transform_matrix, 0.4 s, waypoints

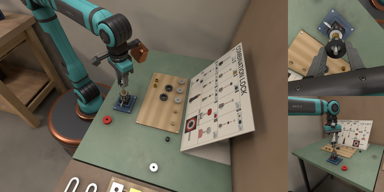R 346 -278 159, 0 0 -100, -56 83 0, 37. Camera 406 -769 655, 4 63 -78, 100 -6 0
matrix: -0.827 -0.562 -0.001 0.346 -0.562 0.827 0.000 -0.278 0.000 0.000 -1.000 0.159; gripper: 0.037

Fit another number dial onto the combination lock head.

matrix: -0.827 -0.562 0.002 0.346 -0.562 0.827 -0.001 -0.278 -0.001 -0.002 -1.000 0.106; gripper: 0.031
